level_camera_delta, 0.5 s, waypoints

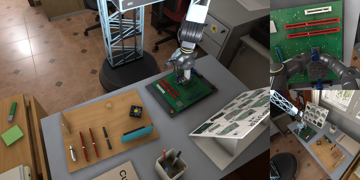R 228 730 647, 0 100 0, -37 0 93, 15, tips 0 -20 175, 30 95 176, 0 18 178, -30 95 176. Camera 1552, -1 79 61, 100 1 0

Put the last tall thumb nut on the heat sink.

R499498499500449500508t500495500i500501500m500504500r500500500
